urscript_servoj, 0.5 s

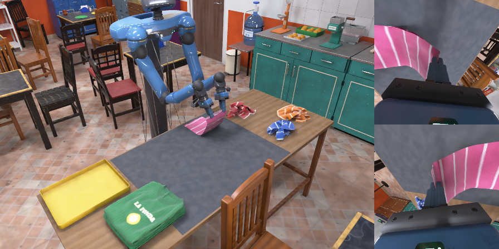R joints -16 28 99 4 -103 -75, 624 -46 978, 38 17 -91, -92 0 -39, 2. L joints -13 27 100 5 -103 -76, 624 67 978, 38 -17 -91, 92 0 39, 2. Torso joints 657. Base. Camera 1760 -1156 1981, -65 52 -56, 64 77 -3
servoj([-0.2775, 0.4903, 1.7276, 0.0645, -1.7928, -1.3007]) # right
rq_move(249) # right
servoj([-0.2346, 0.4769, 1.7486, 0.0815, -1.8025, -1.3350]) # left
rq_move(249) # left
set_torso([0.657])
set_base([0.000, 0.000, 0.0000])

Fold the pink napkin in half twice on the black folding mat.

servoj([-0.2441, 0.6396, 1.3773, 0.1336, -1.8192, -1.2961]) # right
rq_move(255) # right
servoj([-0.1982, 0.6231, 1.4099, 0.1440, -1.8409, -1.3350]) # left
rq_move(254) # left
set_base([0.000, 0.000, -0.0001])
